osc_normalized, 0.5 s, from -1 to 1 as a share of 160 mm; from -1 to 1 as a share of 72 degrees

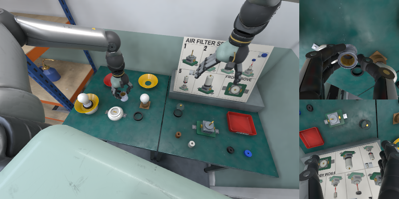R 556 -89 1113, 0 0 -100, 0 100 0, 126, tips 0 -75 145, 23 74 147, 0 74 147, -23 74 147. L 471 336 900, -3 1 -100, 69 -73 -3, 36, tips 0 25 144, 23 -15 144, 0 -29 147, -23 -23 146. Base. Camera 122 28 1469, 53 21 -82, 37 -93 0

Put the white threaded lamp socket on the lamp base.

[0.000, 0.000, 0.000, 0.000, 0.000, 0.000, -1.00, 0.000, 0.000, 0.000, 0.000, 0.000, 0.000, 0.000, 0.000, 0.000, 0.000, 0.000, 0.000, -0.343, 0.048, -0.012, 0.014, 0.019, 0.057, 0.68, 0.000, 0.000, 0.000, 0.000, 0.000, 0.000, 0.000, 0.000, 0.000, 0.000, 0.000, 0.000, 0.000, 0.000, 0.000]
